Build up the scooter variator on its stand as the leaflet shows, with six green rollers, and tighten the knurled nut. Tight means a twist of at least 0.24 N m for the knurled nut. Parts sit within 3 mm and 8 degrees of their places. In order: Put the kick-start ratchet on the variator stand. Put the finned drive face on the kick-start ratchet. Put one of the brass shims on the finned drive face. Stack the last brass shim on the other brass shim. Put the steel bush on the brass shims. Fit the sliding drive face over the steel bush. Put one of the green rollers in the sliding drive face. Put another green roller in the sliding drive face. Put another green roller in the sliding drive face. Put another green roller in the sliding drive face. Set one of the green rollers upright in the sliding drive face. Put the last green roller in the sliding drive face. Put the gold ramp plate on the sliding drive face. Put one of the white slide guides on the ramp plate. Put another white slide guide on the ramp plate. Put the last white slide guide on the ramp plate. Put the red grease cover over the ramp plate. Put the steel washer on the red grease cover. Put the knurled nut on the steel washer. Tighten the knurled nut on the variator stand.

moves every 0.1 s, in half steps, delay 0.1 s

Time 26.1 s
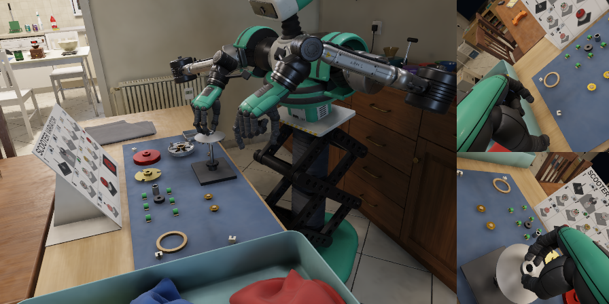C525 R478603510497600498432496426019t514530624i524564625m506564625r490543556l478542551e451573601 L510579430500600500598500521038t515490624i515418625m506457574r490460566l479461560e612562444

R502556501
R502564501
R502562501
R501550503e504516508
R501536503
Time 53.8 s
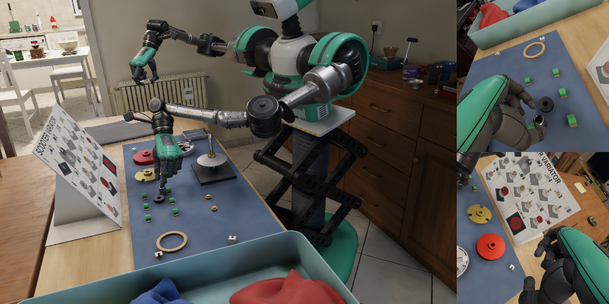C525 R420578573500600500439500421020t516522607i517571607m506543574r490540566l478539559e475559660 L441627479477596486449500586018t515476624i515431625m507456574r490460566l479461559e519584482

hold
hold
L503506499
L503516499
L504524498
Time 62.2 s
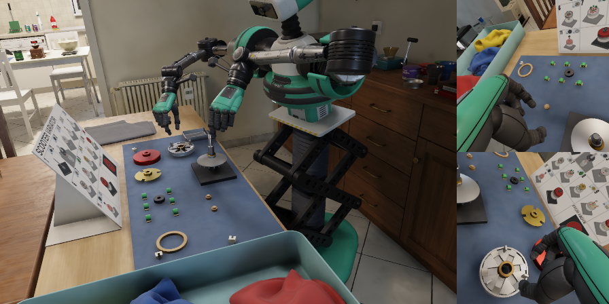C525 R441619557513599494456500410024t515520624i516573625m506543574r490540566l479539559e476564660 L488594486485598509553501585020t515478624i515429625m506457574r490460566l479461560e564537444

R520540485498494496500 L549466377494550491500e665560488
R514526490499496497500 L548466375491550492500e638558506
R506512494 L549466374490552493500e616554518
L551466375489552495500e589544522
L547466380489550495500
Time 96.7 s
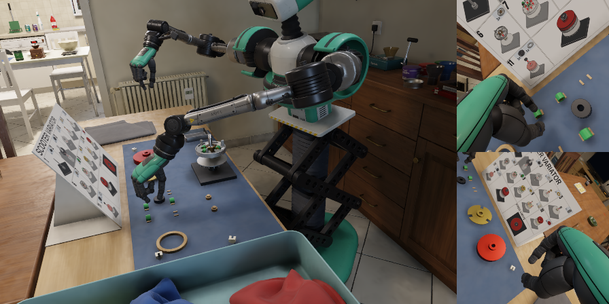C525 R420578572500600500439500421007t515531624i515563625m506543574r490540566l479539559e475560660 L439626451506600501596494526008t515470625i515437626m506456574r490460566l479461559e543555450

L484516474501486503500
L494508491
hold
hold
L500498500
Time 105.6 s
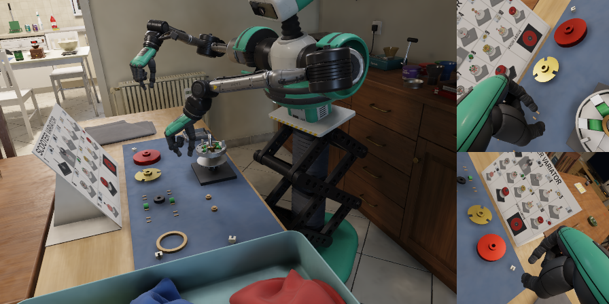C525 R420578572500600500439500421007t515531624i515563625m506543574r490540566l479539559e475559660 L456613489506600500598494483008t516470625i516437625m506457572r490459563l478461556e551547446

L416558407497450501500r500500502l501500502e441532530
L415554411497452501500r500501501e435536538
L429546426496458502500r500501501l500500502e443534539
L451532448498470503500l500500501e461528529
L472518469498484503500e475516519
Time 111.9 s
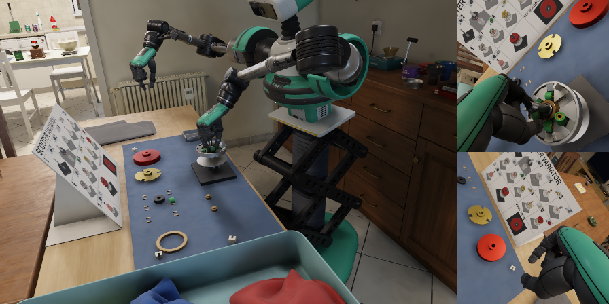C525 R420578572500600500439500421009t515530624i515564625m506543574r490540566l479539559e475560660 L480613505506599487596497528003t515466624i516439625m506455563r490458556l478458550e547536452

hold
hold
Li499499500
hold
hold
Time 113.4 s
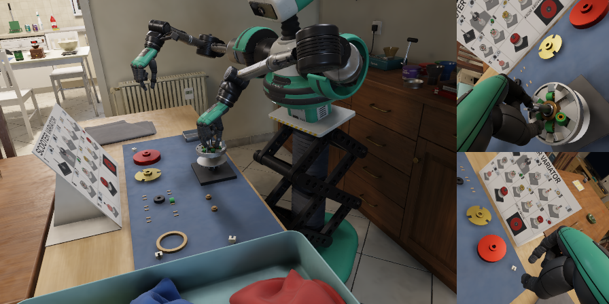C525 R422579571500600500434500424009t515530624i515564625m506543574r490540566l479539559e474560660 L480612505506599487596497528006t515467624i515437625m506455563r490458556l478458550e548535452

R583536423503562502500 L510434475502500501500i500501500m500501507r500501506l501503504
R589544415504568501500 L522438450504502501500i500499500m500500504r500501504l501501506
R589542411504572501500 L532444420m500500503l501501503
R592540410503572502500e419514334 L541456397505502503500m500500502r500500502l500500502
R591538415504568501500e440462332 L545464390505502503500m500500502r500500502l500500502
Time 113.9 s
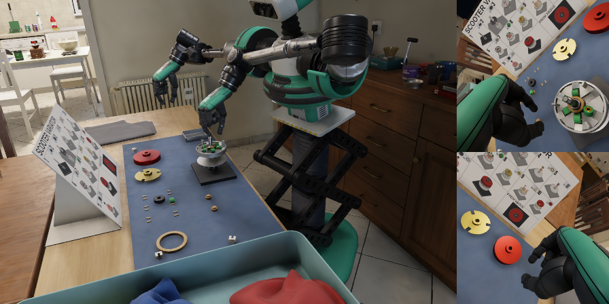C525 R442589552500600503405501470009t515530624i515564625m506543574r490540566l479539559e459565640 L484597495506599489596498527007t515469624i515437625m507457569r490460562l479461557e564532446

R584536422506564499500e466410340 L544468395506502502500i500501500m500500502r500500502
R578536427506562499500e493392343 L544470399504504501500i500501500m500500502r500500502
R579538426506566499500e516406337 L544468392505504503500m500500502r500500502l500500502
R584540422506570499500e536436332 L546466386505502503500m500500502r500500502
R585540420506568499500e553456343 L549466381506502502500m500499502
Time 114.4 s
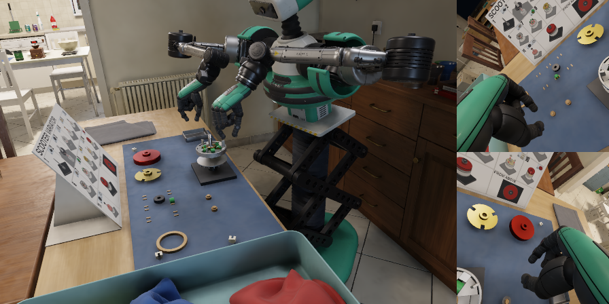C525 R464600530502600505404500529009t515530624i515564625m506543574r490540566l479539559e452546597 L495588467502600494597499524007t515469624i515437626m507457572r490460565l478461559e596544441

R577534429504560498500e561466370 L548466383504502501500
R557526447501546498500e550476415 L546468389504502501500
R536516469499528497500e532488452 L540470401503502502500
R516508487497512498500e516492480 L529476428502502501500
R504502498498504499500e502500497 L517486456
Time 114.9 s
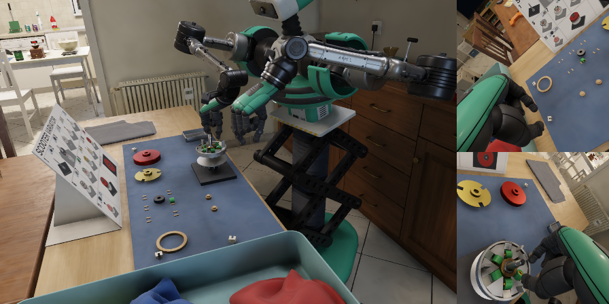C525 R481608514505600507429499570009t515530624i515564625m506543574r490540566l479539559e465538567 L507580437500600499598500522007t515469624i515437626m507457574r490460566l478461560e612555445

Re498500503 L508492481500500500500
hold
hold
hold
L500500500
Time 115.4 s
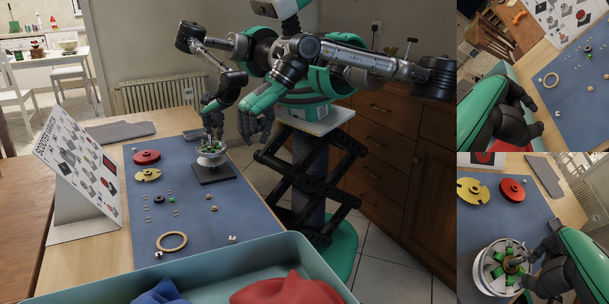C525 R482608514506600506430500571009t515530624i515564625m506543574r490540566l479539559e465538566 L510578431500600500598500522007t515469624i515437625m507457574r490460566l478461560e613556445

Rt500501500
R500504500
R501508498t501505499i501496499m500500499r500500499l500500499e504494498
R503514499t500502500i500498500m500500501r499500500l500500501e509486494
R502516501t500502500m499500500l500500501e509488494
R502518501t500498501i499503501m500500501r500500501e505494496
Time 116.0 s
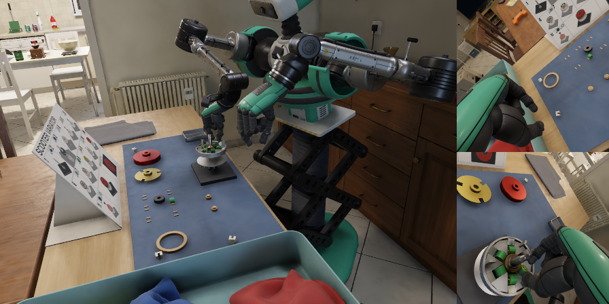C525 R482611514506600506430500571005t515533624i516562625m506543574r490540566l479539559e466537565 L510578431500600500598500522007t515469624i515437626m507457574r490460566l478461560e613556445

R500512500t500499500i500501500e507490497
R500510500t500505499i500495499m500500499r500500499l500500499e508490496
R500506500t499500500i500498500m500501500r500500499e511486495
Rt500503499i500498499m500500499
Rt500497501i500501501m500500501
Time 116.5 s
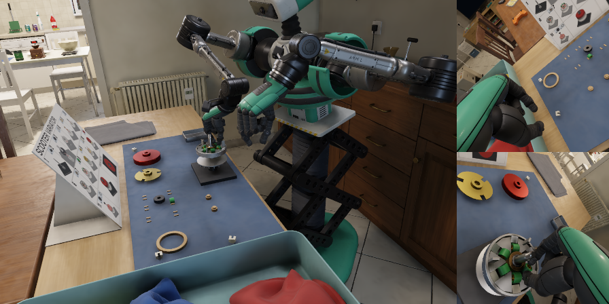C525 R482614514506600506430500571003t515534624i516561625m506544574r490540566l478539559e469534564 L510579431500600500598500522007t515469624i515437625m507457574r490460566l478461560e613556445

Rr500500501l500500501
hold
Rt500499500
hold
hold
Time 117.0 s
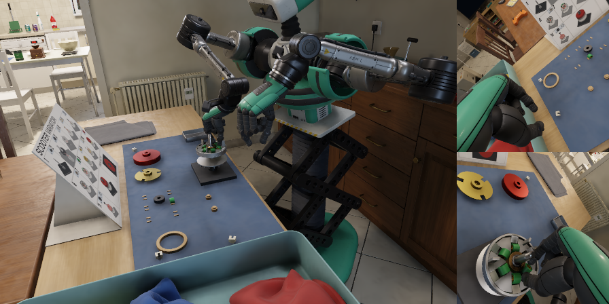C525 R482613514506600506430500571005t515533625i516561626m506543575r490540566l478539560e469534564 L510578431500600500598500522007t515469624i515437625m507457574r490460566l478461560e613557445

hold
R502500501
hold
hold
R500500500t500501500i500498500
Rt500505500i500494500
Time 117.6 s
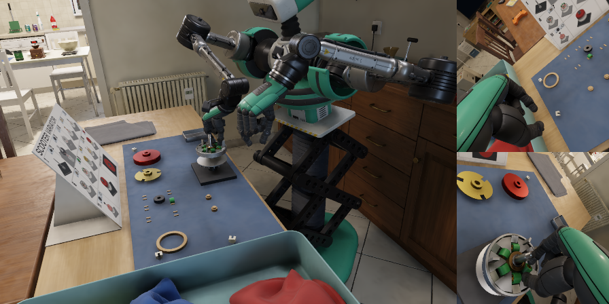C525 R482614514506600506430500571005t515533624i516561626m506543575r490540566l478539560e469534564 L510578431500600500598500522007t515469624i515437625m507457574r490460566l478461560e613557445

hold
Rt500505500i501493500
Rt500502499i501495498m500500499
Rt500506498i501492497m500500497r500500498l501500498
Rr500500497
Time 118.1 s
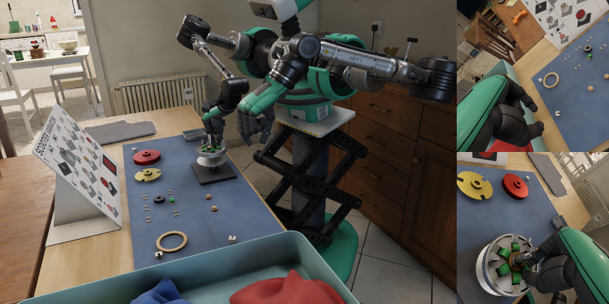C525 R482613514506600506430500571000t515536625i516557627m506543575r490540566l478539560e469534564 L510578431500600500598500522007t515469624i515437625m507457574r490460566l478461560e613556445

Rt501507498i501493498m500500497r500500497l501500497
Rm500500497r500500497
Rm500500497r500500497l500500498
Rm500500497r500500497l500500498
hold
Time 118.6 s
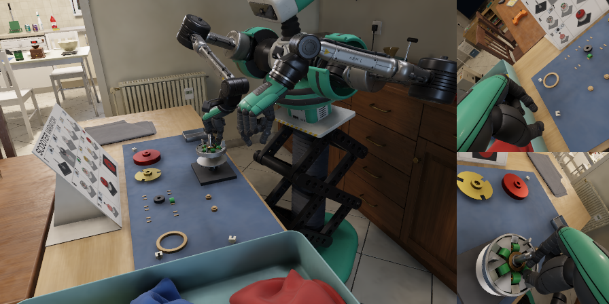C525 R482613514506600506430500571000t515537624i516555626m506544570r490540562l479539556e469534564 L510578431500600500598500522007t515469624i515437625m507457574r490460566l478461560e613557445

R499502502498500496500m500500498r500501498l500501498
R499502502493500493500
R498500503488500489500
R497500505484502484500r500501499
R494502506482502480500
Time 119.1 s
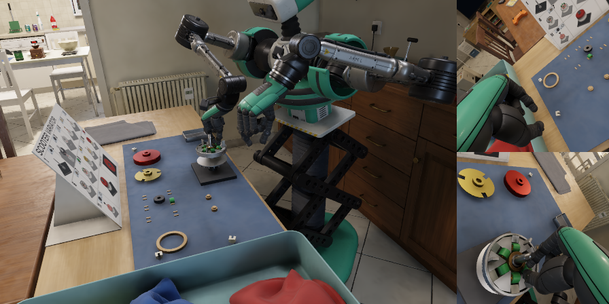C525 R482613514510599501430506571000t515537624i516555626m506544567r490541559l478540554e466534567 L510578431500600500598500522007t515469624i515437625m507457574r490460566l478461560e613557445

R494502506482502480500
R494500506481502482500
R495502504481502482500
R496502507483502482500
R496502507483502482500
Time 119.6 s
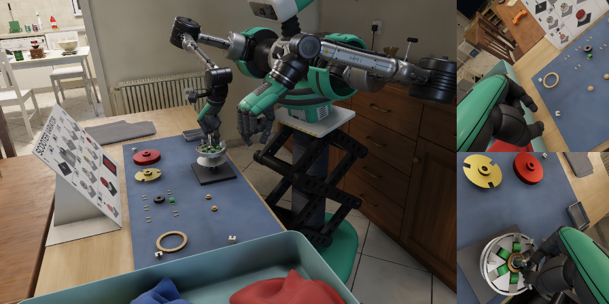C525 R481613515526595484434530569000t515538624i517553625m506544567r490541559l479540554e459536580 L510578431500600500598500522007t515469624i515437625m507457574r490460566l478461560e613557445

R495504504482502480500e483510547
R495504504482504480500i500498499
R497504505484502484500
R497504505489502488500
R499500502493500493500
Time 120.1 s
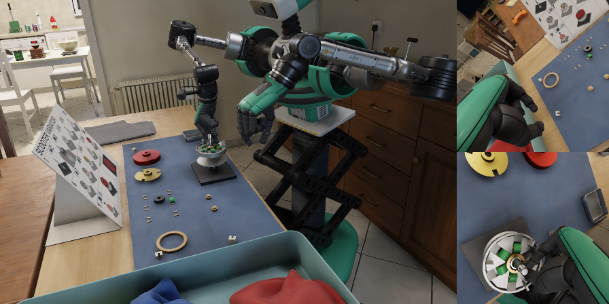C525 R481614516541586469442551564000t516541623i517552625m506544567r490541559l479540554e454540592 L510578431500600500598500522007t515469624i515437625m507457574r490460566l478461560e613556445

R500498500497500498500i500498500 L500498500
Ri501497499
hold
Rt499496502i499503501m500500505r500499505l500499504
Rt499493502i498508501m500500506
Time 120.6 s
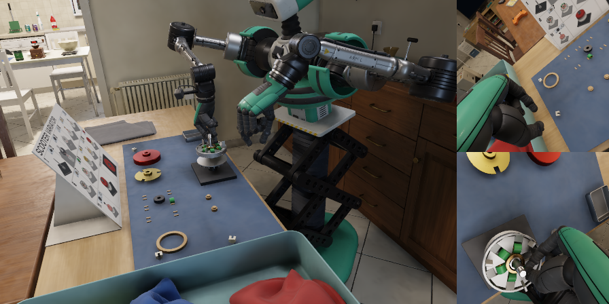C525 R480614516543583466444554563000t516541623i517551625m506544567r490541559l479540554e454541595 L510578431500600500598500522007t515469624i515437625m507457574r490460566l478461560e613556445

Rt499489501i498511501m500500506
Rt500492500i499510500m500500502r500500502l500500502
Ri499510500m500500502r500500502
Ri499510501l501500502
Ri498509501r500500502
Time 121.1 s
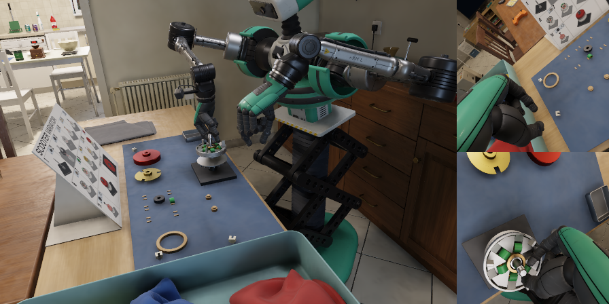C525 R480613515543583466444554563006t515531624i516559624m506544574r490540565l478539558e454541595 L510578431500600500598500522007t515469624i515437626m507457574r490460566l478461560e613556445

Ri498509502
R501498503i498509502
R501492503502500501500i498510502
R502486501505500503500
R502484497510498509500
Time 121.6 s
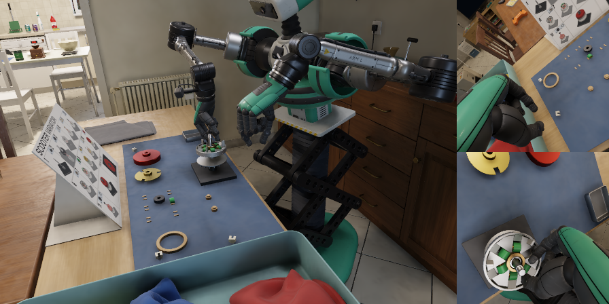C525 R480613516543584466444554563009t515530624i515565625m506544575r490540566l479539560e454540595 L510578431500600500598500522007t515469624i515437625m507457574r490460566l478461560e613556445

R504486493519498518500i500502501
R508488491525496524500i501495500
R510490492527496528500i501494499
R508492491529496529500i500495499
R507492493530496530500
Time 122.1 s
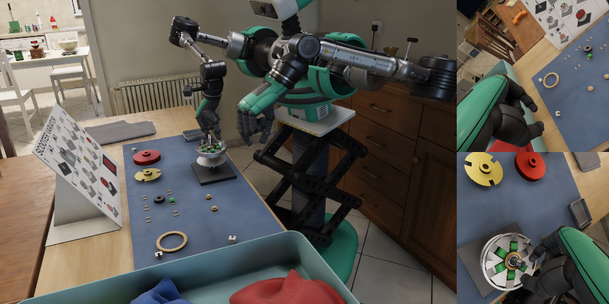C525 R481609515529594483435532569010t515530624i515566626m506544575r490540566l479539560e459535582 L510578431500600500598500522007t515469624i515437625m507457574r490460566l478461560e613556445

R507492493527496528500i500499500
R507494493520498523500i500499500
R505498496515498517500
Re518492481
hold
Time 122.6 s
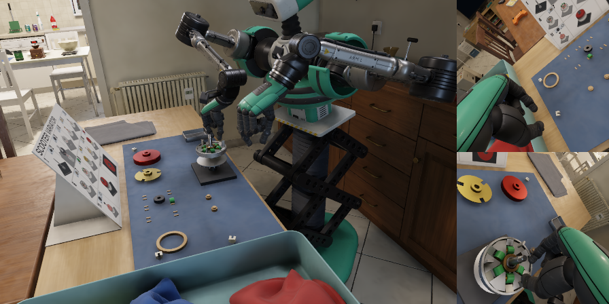C525 R482608514507600505430501571009t515530624i515564626m506544575r490540566l479539560e468532566 L510578431500600500598500522007t515469624i515437625m507457574r490460566l478461560e613556445

R500498500500500500500
R500498500
R497498505500498500500 L498502503
R486492517500488500500 L486512510
R468482534500476500500 L468526519
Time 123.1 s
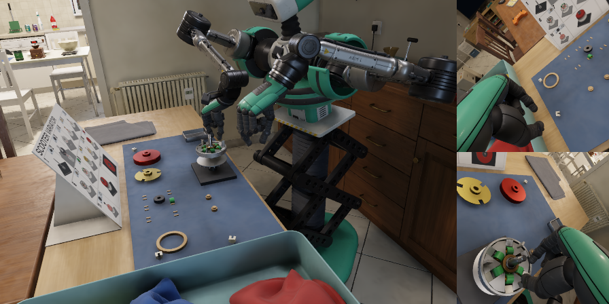C525 R482608514506600506429500571009t515530624i515564626m506544575r490540566l479539560e469531566 L510578431500600500598500522007t515469624i515437625m507457574r490460566l478461560e613556445

R440472556497458501500 L444546532501498498500
R420464576496442502500 L427560545499496497500
R408458590496434502500e466468665 L417568552499494497500
R406456593497430501500e480482687 L414572553500494500500
R406456596497430501500e495512704 L414574553500494500500
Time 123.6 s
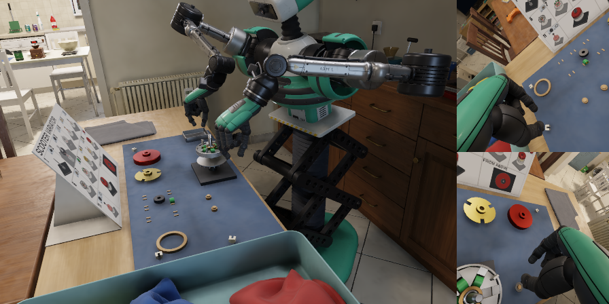C525 R465600530503600505407501536009t515530624i515564626m506544575r490540566l479539560e461524593 L494591440502600500597498524007t515469624i515437625m507457574r490460566l478461560e601551441

R407456594496430502500e514546712 L414576553500494500500e399474492
R406456596496428502500e536582708 L412574552500494500500
R405456595497428501500e553610686 L410572551500496500500
R404458597497428501500e565624650 L412574552500496500500
R404458597497430501500 L413574550500494500500
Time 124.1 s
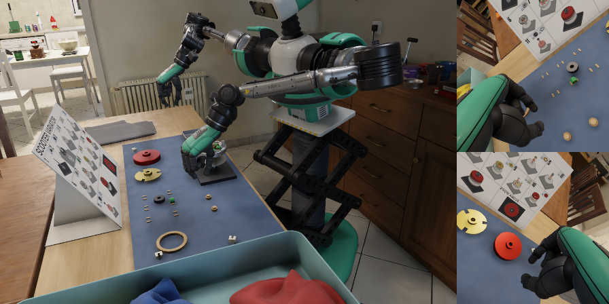C525 R441589555500600503404501471009t515530624i515564626m506544575r490540566l479539560e467539646 L471611454504600501596496529007t515469624i515437625m507457574r490460566l478461560e574545440

R407460594498432499500 L414570548500494500500
R418464582498440499500 L423562542500494500500
R438472560497454501500 L443546531
R463482538499472502500 L465528520499498502500
R484490516502486501500 L484512509
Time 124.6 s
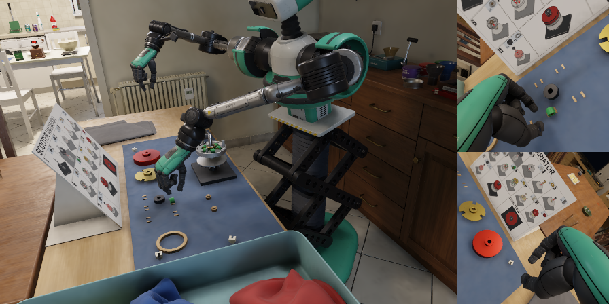C525 R419579576500600499434500425009t515530624i515564626m506544575r490540566l479539560e478557662 L451628466506600502594494533007t515469624i515437625m507457574r490460566l478461560e549551447

hold
R501498498500500500500
hold
L500500500
R502500501 L500508500500498500500
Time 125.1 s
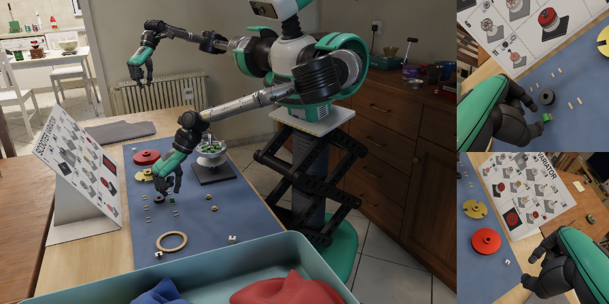C525 R417578578500600500439500421009t515530624i515564626m506544575r490540566l479539560e478556662 L449630467505600502594495533007t515469624i515437625m507457574r490460566l478461560e546552448

L498518499500496500500e492502504
L499524497500496500500
L500524500
L502520501500498500500
L500512500
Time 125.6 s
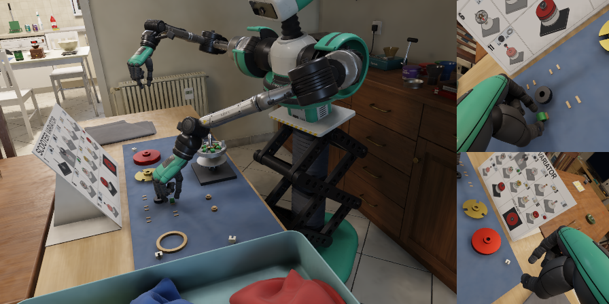C525 R417578578500600500439500421009t515530624i515564626m506544575r490540566l479539560e478557662 L449635467505600502593495536007t515469624i515437625m507457574r490460566l478461560e545553449

hold
hold
hold
Lt500499500i500502500
L501500503t500496500i500505500
L502500501i500505500
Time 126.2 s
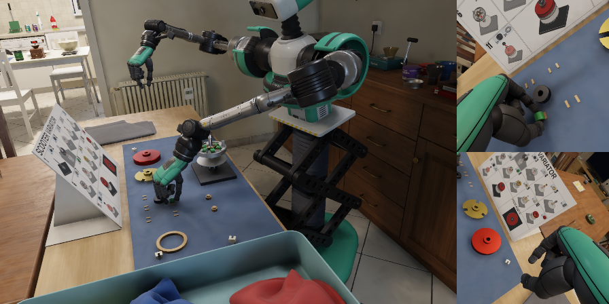C525 R417578578500600500439500421009t515530624i515564626m506544575r490540566l479539560e478557662 L449636467505600502593495536006t515469624i515438626m507457574r490460566l478461560e544554449

Lt500496500i500505500
L501498498t501499500i501503499
L500496500t501495499i501507498m500500499r500500499l501500499
L500490500t501491497i502510496m500500497r500500497l501500497
L502480504t501490497
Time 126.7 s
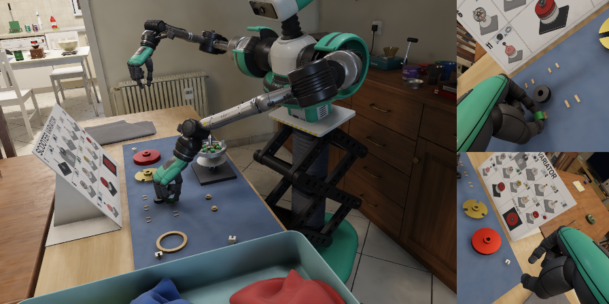C525 R417578578500600500439500421009t515530624i515564626m506544575r490540566l479539560e478557662 L449635467505600502593495536002t515467625i516442626m507456574r490460565l479461559e545554449

L509462516t501489497i502510497m500500497r500500497l501500497
L518444531498502499500m500500497r500500497l501500497e514466497
L531432557i501510497m500500497r500500497e516456498
L544424581497504498500m500500497r500500497l500500498e516452501
L552422595497504498500m500500497r500500497l500500498e515454503
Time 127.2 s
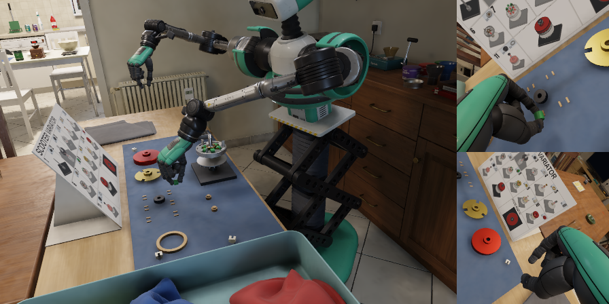C525 R417578578500600500439500421009t515530624i515564626m506544575r490540566l479539560e478556662 L454623476505600501594495535001t515465624i516442626m507456569r490460560l479461555e548548448

L554420599497504498500e508448510
L556424603498504496500m500500497r500499498l500499498e502450516
L556424603497506498500e493450524
L557440601495506497500e487456527
L553460596m500499498r499499499l500499499e479462532
